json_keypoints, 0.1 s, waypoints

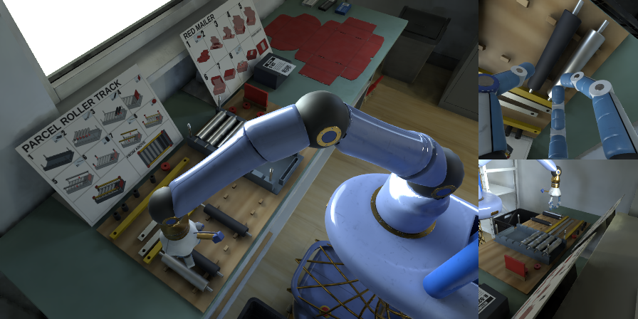R 466 389 89, 0 -2 -100, -1 100 -2, 28, tips 0 -42 147, 10 6 147, -10 6 147. Base. Camera 172 580 900, 34 -50 -79, -83 -56 0
{"arm": {"points": [466.1, 391.9, 209.1, 466.2, 365.2, 89.7, 465.8, 413.0, 88.6], "thumb": [0.0, -42.4, 146.7], "index": [10.3, 6.1, 146.8], "middle": [-9.9, 5.6, 146.5]}, "base": [0.0, 0.0, 0.000]}

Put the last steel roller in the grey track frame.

{"arm": {"points": [458.9, 430.8, 194.4, 459.5, 404.8, 74.7, 459.6, 453.7, 74.1], "thumb": [0.0, -42.9, 146.3], "index": [9.7, 5.6, 146.4], "middle": [-9.9, 5.7, 146.5]}, "base": [0.2, 0.5, -0.001]}
